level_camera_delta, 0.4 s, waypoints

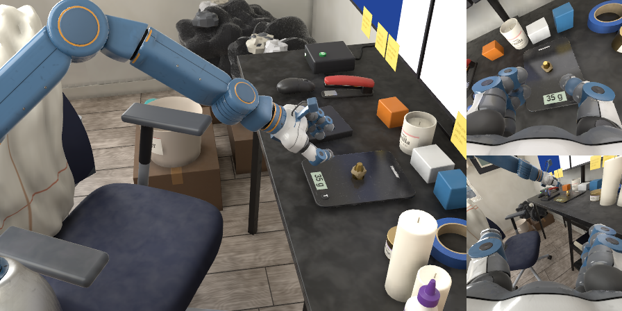R -102 625 378, 31 7 95, 88 35 -31, 115, tips 0 -72 116, 15 70 117, -15 70 117. L 159 626 869, 82 56 15, 0 26 -97, 42, tips 0 33 116, 15 -32 117, -15 -31 118. Camera 759, -3 60 80, 100 4 0

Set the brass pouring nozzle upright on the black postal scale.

R500500500 L496496499500500500501t500501500i500500500m500500500
